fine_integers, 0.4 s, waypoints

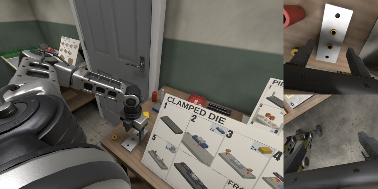R 305 -461 369, 0 0 -100, 0 -100 0, 110. L 284 366 54, 0 0 -100, 26 -97 0, 69. Base. Head 52 36. Camera 94 69 521, 50 64 -58, 79 -62 0
30523,-46086,36904,31416,-1,4,11000,28403,36610,5390,-31109,-4058,-13,6875,0,0,0,9040,6209

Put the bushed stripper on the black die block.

30528,-46083,36902,31416,-1,1,11000,29371,36907,1603,-31113,-4055,-65,6875,-2,-5,0,9027,6207
